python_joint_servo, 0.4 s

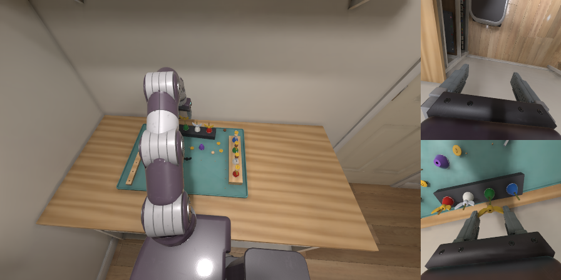R joints 81 50 5 73 -4 39 16, 134 -736 944, -2 -21 -98, 100 -8 0, 53. L joints -16 6 21 99 0 54 16, 404 88 1075, 0 0 -100, 0 100 0, 94. Torso joints 723. Base. Head -86 52. Camera -54 -78 1592, 4 -61 -79, -100 -7 0
right.servo_j([1.418, 0.881, 0.092, 1.282, -0.074, 0.681, 0.285])
right.gripper.move(0.053)
left.servo_j([-0.281, 0.100, 0.369, 1.733, 0.001, 0.940, 0.281])
left.gripper.move(0.094)
torso.move(0.723)
base.move(0.000, 0.000, 0.000)
head.move(-1.499, 0.909)

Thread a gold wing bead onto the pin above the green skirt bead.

right.servo_j([1.416, 0.892, 0.099, 1.280, -0.076, 0.665, 0.290])
right.gripper.move(0.050)
head.move(-1.497, 0.909)
